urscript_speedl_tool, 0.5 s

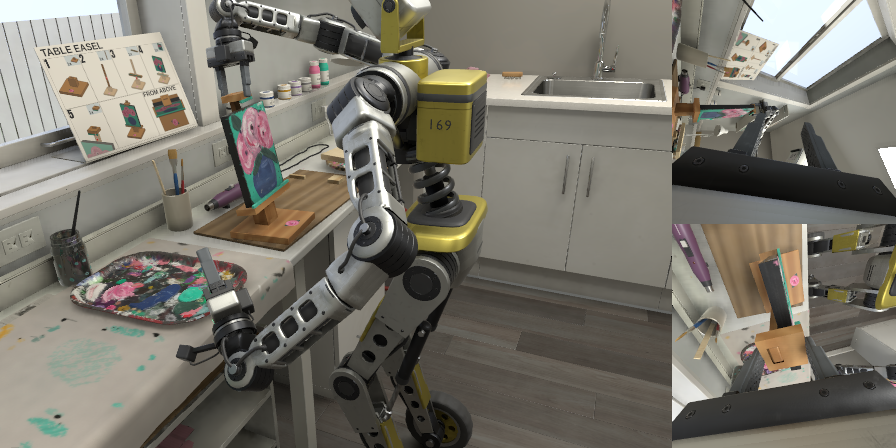R -262 247 1406, 9 95 -30, 92 -19 -33, 54. L -242 441 856, -41 -52 75, 6 -83 -55, 50. Base. Camera 617, -2 40 92, 100 4 0

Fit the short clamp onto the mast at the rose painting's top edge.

speedl(in_tool([0.007, 0.001, 0.023, 0.00, 0.00, 0.00]), a=5) # right
rq_move(152) # right
speedl(in_tool([0.000, 0.000, 0.000, 0.00, 0.00, 0.00]), a=5) # left
rq_move(138) # left
set_base([0.000, 0.000, 0.000])
